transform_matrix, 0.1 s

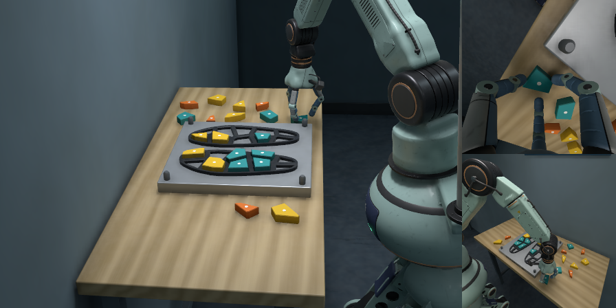R 249 -419 39, 0 0 -100, 99 11 0, 48, tips 0 -32 146, 28 16 146, -27 16 147. Base. Camera 235 1233 784, 12 -87 -47, -99 -12 -4
matrix: -0.112 0.994 -0.004 0.249 0.994 0.112 0.002 -0.419 0.002 -0.003 -1.000 0.039; gripper: 0.048; thumb: 0.000 -0.032 0.146; index: 0.028 0.016 0.146; middle: -0.027 0.016 0.147
base: 0.000 0.000 0.000

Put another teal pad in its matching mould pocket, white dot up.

matrix: -0.113 0.994 -0.004 0.248 0.994 0.113 0.002 -0.419 0.002 -0.003 -1.000 0.030; middle: -0.028 0.016 0.147
